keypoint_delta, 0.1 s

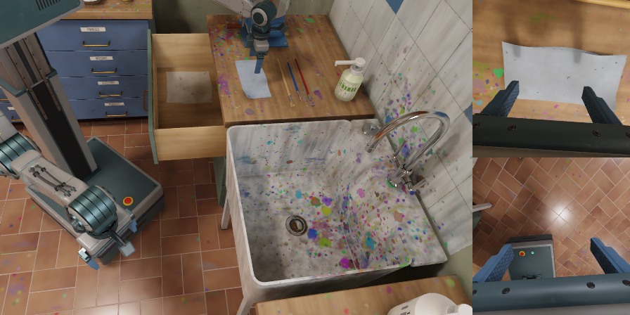R -219 831 293, 0 100 0, -59 0 -81, 110. L 159 866 1061, -1 100 1, 18 1 -98, 90. Camera 1795, 8 82 57, 100 -10 0

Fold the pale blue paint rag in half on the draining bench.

R501500500 L498501503494499497506501499
